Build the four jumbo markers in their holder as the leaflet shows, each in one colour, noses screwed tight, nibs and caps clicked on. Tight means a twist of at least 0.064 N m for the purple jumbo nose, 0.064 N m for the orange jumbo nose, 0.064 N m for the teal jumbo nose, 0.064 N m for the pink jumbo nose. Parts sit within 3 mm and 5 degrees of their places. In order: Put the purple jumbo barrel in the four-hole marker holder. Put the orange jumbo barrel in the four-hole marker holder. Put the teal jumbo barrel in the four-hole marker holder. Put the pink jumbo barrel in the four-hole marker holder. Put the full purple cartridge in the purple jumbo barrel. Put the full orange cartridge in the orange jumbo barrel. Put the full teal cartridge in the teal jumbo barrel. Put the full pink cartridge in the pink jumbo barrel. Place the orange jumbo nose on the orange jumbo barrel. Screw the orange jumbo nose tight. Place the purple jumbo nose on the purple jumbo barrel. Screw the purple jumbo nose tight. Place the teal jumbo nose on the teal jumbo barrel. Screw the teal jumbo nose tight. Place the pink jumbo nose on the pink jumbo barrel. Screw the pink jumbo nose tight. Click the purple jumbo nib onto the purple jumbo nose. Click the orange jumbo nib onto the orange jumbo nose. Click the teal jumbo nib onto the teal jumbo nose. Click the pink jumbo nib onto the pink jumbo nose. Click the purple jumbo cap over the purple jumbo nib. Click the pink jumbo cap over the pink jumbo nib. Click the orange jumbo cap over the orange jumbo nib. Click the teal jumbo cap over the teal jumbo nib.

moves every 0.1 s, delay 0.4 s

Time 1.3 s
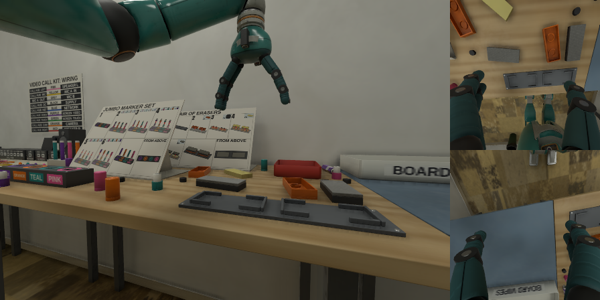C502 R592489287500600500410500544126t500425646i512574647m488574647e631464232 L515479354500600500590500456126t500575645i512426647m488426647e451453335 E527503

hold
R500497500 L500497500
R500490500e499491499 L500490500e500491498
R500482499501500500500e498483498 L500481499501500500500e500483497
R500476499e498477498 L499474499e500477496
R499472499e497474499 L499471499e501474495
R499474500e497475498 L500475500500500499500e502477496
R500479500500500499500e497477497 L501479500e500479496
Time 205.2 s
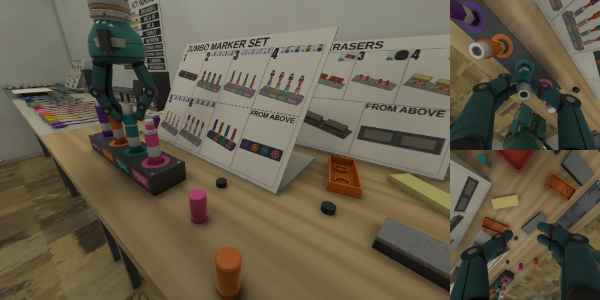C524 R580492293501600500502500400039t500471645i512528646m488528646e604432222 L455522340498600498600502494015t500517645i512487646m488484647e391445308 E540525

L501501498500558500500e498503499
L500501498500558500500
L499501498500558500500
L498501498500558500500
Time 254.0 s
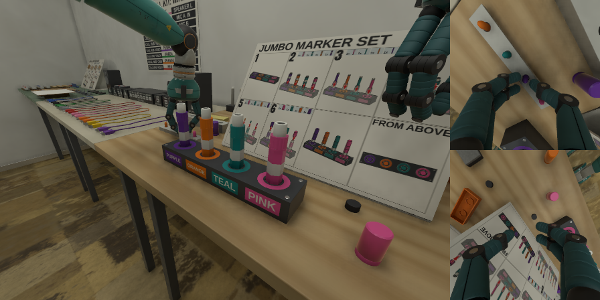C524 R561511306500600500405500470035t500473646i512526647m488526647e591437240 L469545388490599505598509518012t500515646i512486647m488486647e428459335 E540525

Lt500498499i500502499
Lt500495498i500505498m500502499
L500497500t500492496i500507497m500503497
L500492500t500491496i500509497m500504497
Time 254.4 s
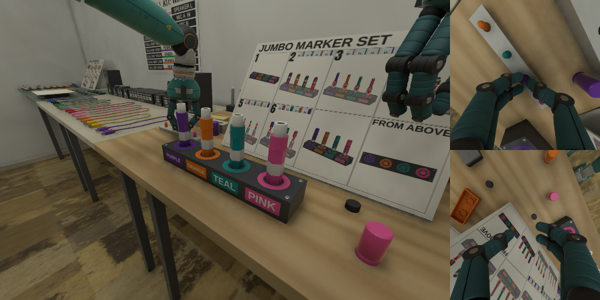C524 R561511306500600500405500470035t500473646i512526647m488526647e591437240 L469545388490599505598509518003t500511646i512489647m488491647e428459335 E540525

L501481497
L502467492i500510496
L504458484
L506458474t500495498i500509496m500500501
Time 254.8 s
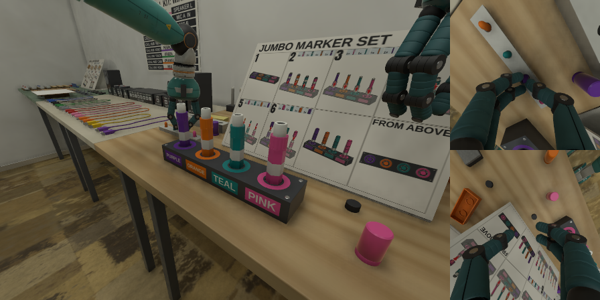C524 R561511306500600500405500470035t500473646i512526647m488526647e591437240 L469544388490599505598509518000t500509645i512489647m488496645e428459335 E540525

Re500500500 L508461467t500494498i500510496m500501500e484480489
L509465463
L509468460t500493497
L508470458
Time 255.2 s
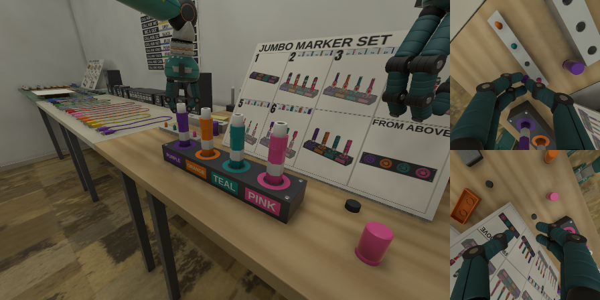C524 R561511306500600500405500470035t500473646i512526647m488526647e591437240 L470529383490599505598509518000t500508645i512489647m488497644e423453333 E540525

L508474457
L510480455
L509489463
L506498476
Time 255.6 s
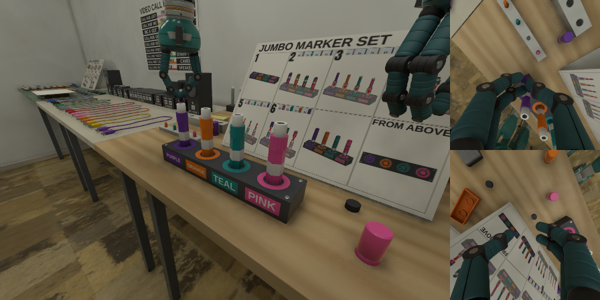C524 R561511306500600500405500470035t500473646i512526647m488526647e591437240 L474514367490599506598509518000t500508645i512489647m488497645e416446328 E540525

L503505489
L502508497
L501509500
L500507500
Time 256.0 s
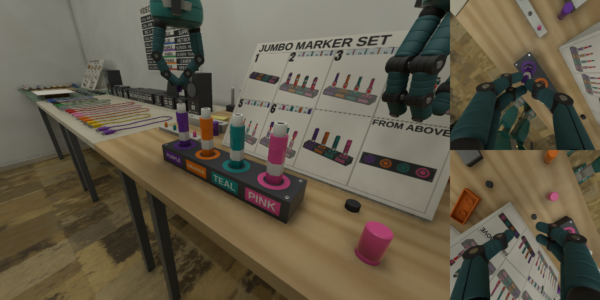C524 R561511306500600500405500470035t500473646i512526647m488526647e591437240 L478507350490599505598509518000t500508645i512489647m488497645e412443325 E540525

L499505500
hold
Li500511495
hold
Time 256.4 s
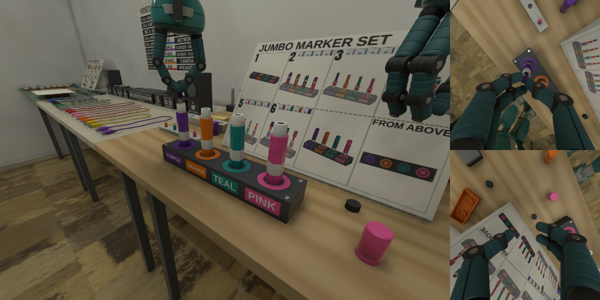C524 R561511306500600500405500470035t500473646i512526647m488526647e591437240 L478510348490599505598509518000t500508645i512489647m488497645e413443325 E540525

hold
hold
L501500500502500502500
L503501500504500505500
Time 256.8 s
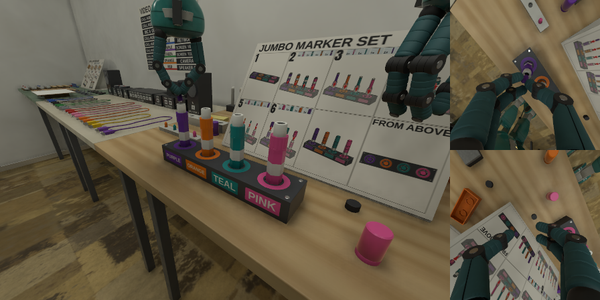C524 R561511306500600500405500470035t500473646i512526647m488526647e591437240 L478511348490599505598509518000t500508645i512489647m488497645e413444325 E540525

R500500500 L504502500505500507500
L502502500505500507500
L501502500503500505500
L501504501
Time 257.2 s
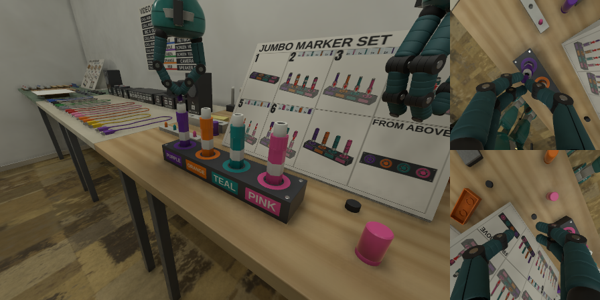C524 R561511306500600500405500470035t500473646i512526647m488526647e591437240 L479511348488599507598511519000t500508645i512489647m488497645e413444326 E540525

L500506500e501498500
L500506500
L500504500
hold
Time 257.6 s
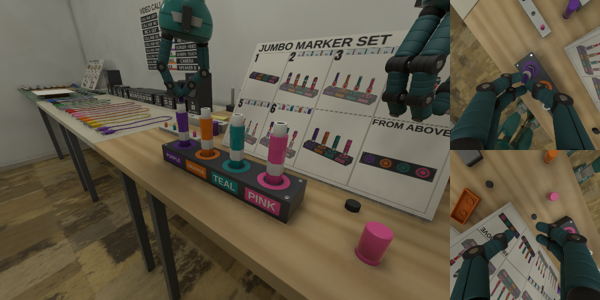C524 R561511306500600500405500470035t500473646i512526647m488526647e591437240 L479512348479597512596518519000t500508645i512490647m488497645e418444328 E540525

hold
hold
L500501500t500490496i500514494m500504498
L500502499t500488495i500516493m500506498
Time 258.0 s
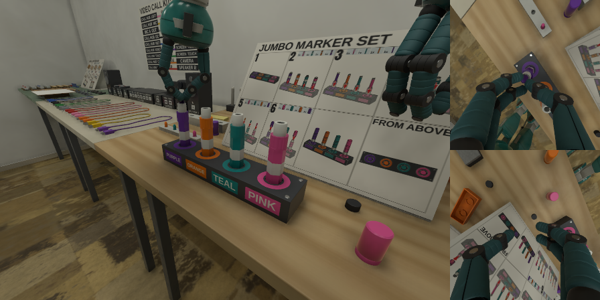C524 R561511306500600500405500470035t500473646i512526647m488526647e591437240 L479514348479597512596518519000t500508645i512489647m488497645e419444329 E540525

L500503499m500506498
L500504500i500517493m500505498
L500503500t500488494i500517492
hold
Lt500490495i500516493m500503498
Lt500495498i500512495m500499500
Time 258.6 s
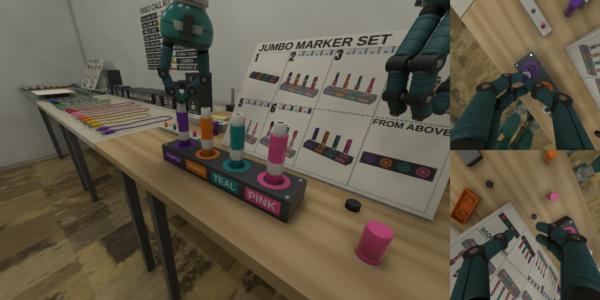C524 R561511306500600500405500470035t500473646i512526647m488526647e591437240 L479515348479597512596518519000t500507645i512490647m488499644e419444329 E540525

Lt500496499i500511496m500498501
Lt500498499i500506498m500499500
L500500500t500499500i500501500m500501500
L500497500t500501500i500499500m500500499
L499491501t500502500i500497500m500498500
L499485503t500503499i500497499m500496500
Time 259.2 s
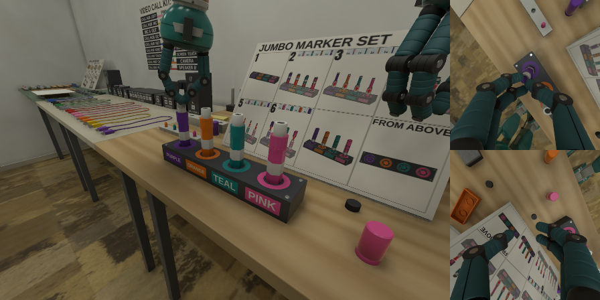C524 R561511306500600500405500470035t500473646i512526647m488526647e591437240 L479515348479597512596518519000t500508646i512490647m488498645e419444329 E540525

L500483505t500508499i500493499m500490501
L501486513499500499500t500509500m500487502
L500491524t500508500m500488502
L498497535499500498500
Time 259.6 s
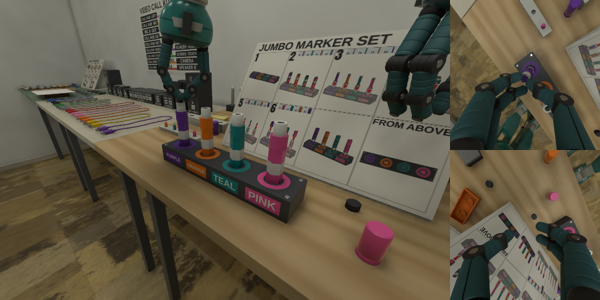C524 R561511306500600500405500470035t500473646i512526647m488526647e591437240 L479513348479597512596518519001t500510646i512487647m488497644e419444328 E540525

R500500500 L496504545499500498500m500496501
L493510550499500498500
L490515550499500498500m500498500
L485519547m500499500e509506504
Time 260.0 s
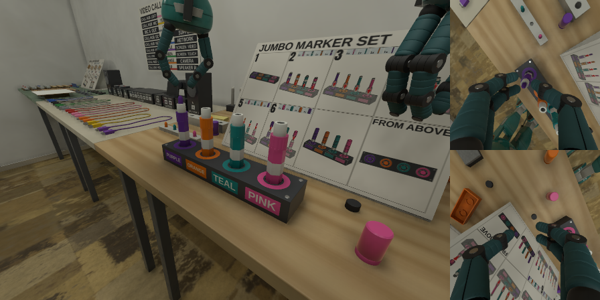C524 R561511306500600500405500470035t500473646i512526647m488526647e591437240 L479507356481598511597517519019t500519645i512481647m488484646e419443328 E540525

L481521543500500498500
L478521540500500498500
L475523537499500498500
L472526534499500498500
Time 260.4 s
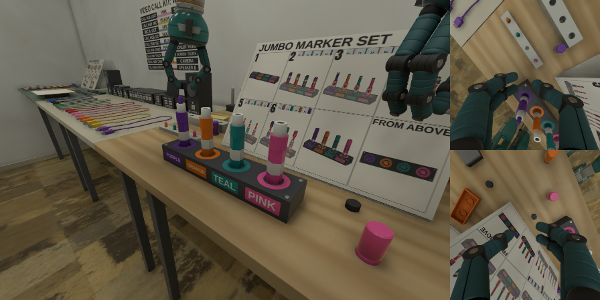C524 R561511306500600500405500470035t500473646i512526647m488526647e591437240 L475512377484598508597515519022t500520645i512481647m488481646e422446331 E540525

L470529531500500498500
L469530525500500498500
L470531518499500498500
L476526512
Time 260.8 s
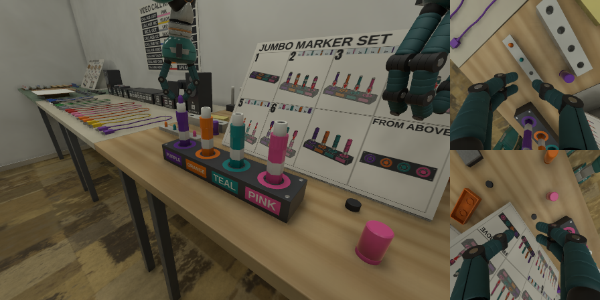C524 R561511306500600500405500470035t500473646i512526647m488526647e592437240 L465522394487599506597512519022t500520645i512481647m488481646e426450333 E540525

L487516506
L495509502
L499507499
L500504499
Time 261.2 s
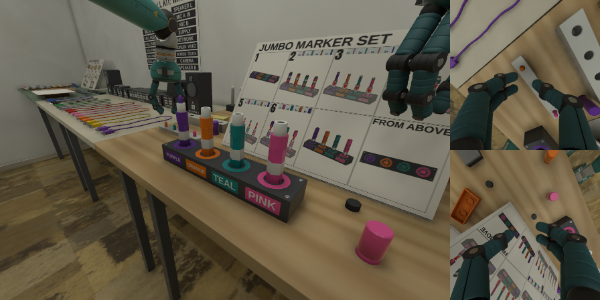C524 R561511306500600500405500470035t500473646i512526647m488526647e592437240 L452535404489599504598510519022t500520645i512481647m488481646e428458335 E540525

L500501500
L500500500500500499500
hold
hold
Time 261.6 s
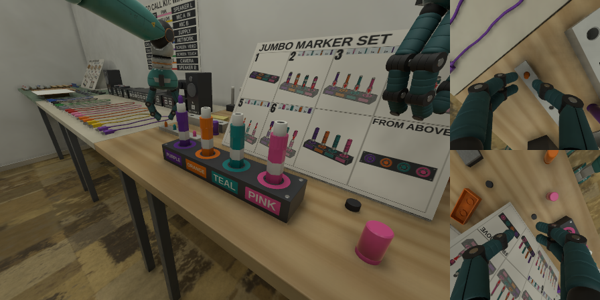C524 R561511306500600500405500470035t500473646i512526647m488526647e592437240 L450540405489599504598510519022t500520645i512481647m488481646e428461336 E540525

hold
L501508500500500501500
L502515501
L501514501
L500508500
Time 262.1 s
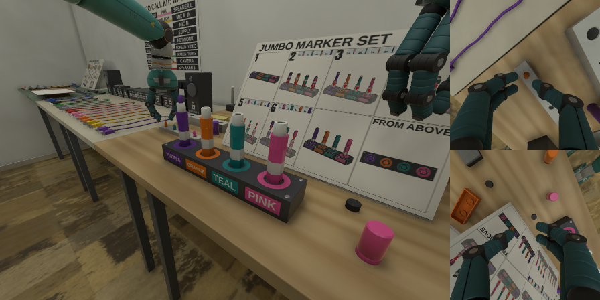C524 R561511306500600500405500470035t500473646i512526647m488526647e592437240 L450540405490599504598509519022t500520645i512481647m488481646e428461335 E540525

L500504500
hold
hold
Lt500500501
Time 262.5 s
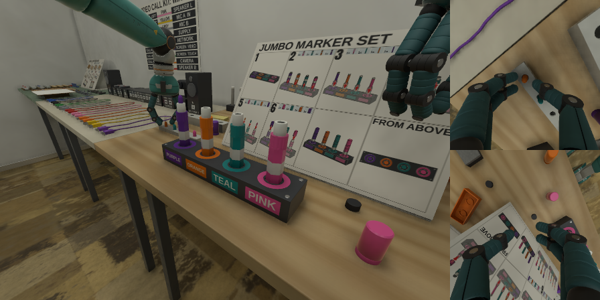C524 R561511306500600500405500470035t500473646i512526647m488526647e591437240 L450544405489599504598510519022t500520645i512481647m488481646e430464336 E540525

hold
Lt500501501
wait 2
L499500499t500502501
L498499498
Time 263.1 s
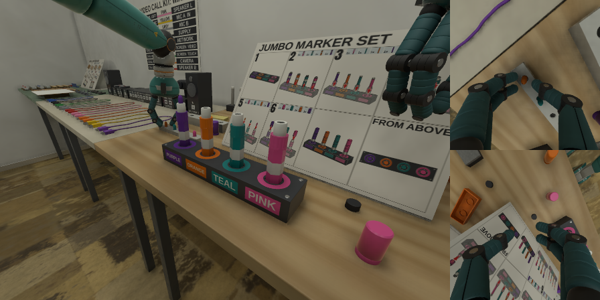C524 R561511306500600500405500470035t500473646i512526647m488526647e591437240 L450545405490599505598509519021t500519645i512481647m488481646e430464336 E540525

hold
hold
hold
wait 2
Lt500494499i500505500m500505500
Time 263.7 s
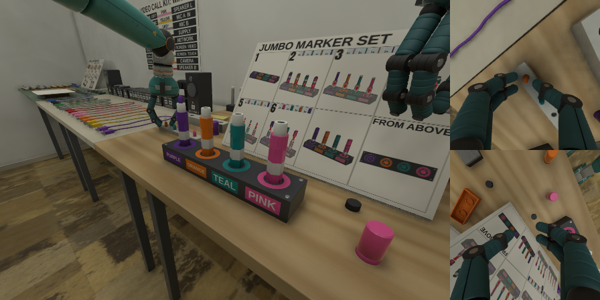C524 R561511306500600500405500470035t500473646i512526647m488526647e591437240 L450545404489599504598510519023t500521646i512481647m488481646e429464336 E540525

Lt500493499
Li500505500m500505500
Lt500495500i500505500m500505500
Lt500495500i500505500m500505500
Lt500495500i500505500m500505500
Lt500495500i500505500m500505500
Lt500501500i500501500m500505500
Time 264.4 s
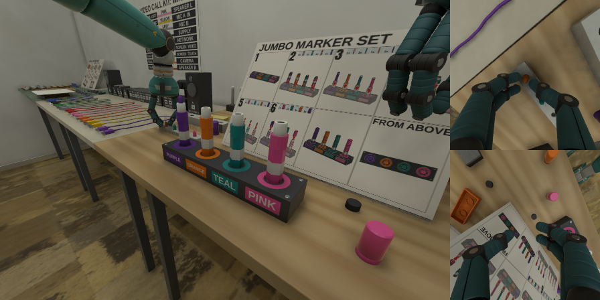C524 R561511306500600500405500470035t500473646i512526647m488526647e591437240 L450545404489599504598510519012t500515645i512486647m488486647e429464336 E540525

Lt500499500i500502499m500502500
Lt500496498i500505498m500501499
L500497500t500491497i500506498m500503498
L500491500t500490496i500508497m500505498
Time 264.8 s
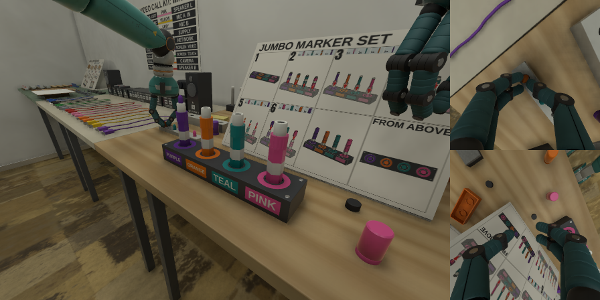C524 R561511306500600500405500470035t500473646i512526647m488526647e592437240 L450545404489599505598510519002t500510646i512489648m488492647e429464336 E540525

L501486500m500504498
L503484498i500510496
L512480493m500502499
L526474486t500496498i500509497m500499500
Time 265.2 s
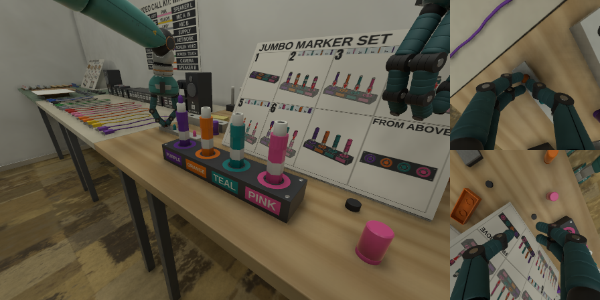C524 R561511306500600500405500470035t500473646i512526647m488526647e592437240 L450544404489599504598510519000t500508645i512489647m488495645e429464336 E540525

L536471478t500498499i500507498m500498501e500478497
L538472472e499481497
L537474468e497484496
L533477466t500496498
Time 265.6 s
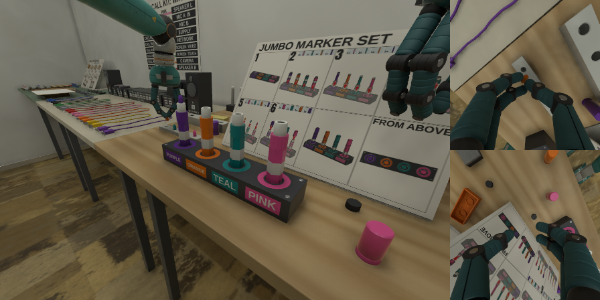C524 R561511306500600500405500470035t500473646i512526647m488526647e592437240 L454535402490599505598509519000t500508645i512489647m488497644e427460335 E540525

L530478463t500495498i500507497m500501500
L529480459t500494498i500508497
L527481456m500502499
L522482455t500493497i500509496m500502499
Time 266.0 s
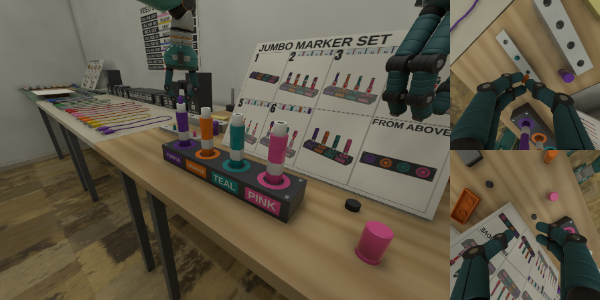C524 R561511306500600500405500470035t500473646i512526647m488526647e591437240 L470524390489599505598509519000t500509645i512490648m488496645e426452334 E540525

L520482454t500492497i500510496m500502499
L519483452m500502499e502489497
L518485450
L515489449
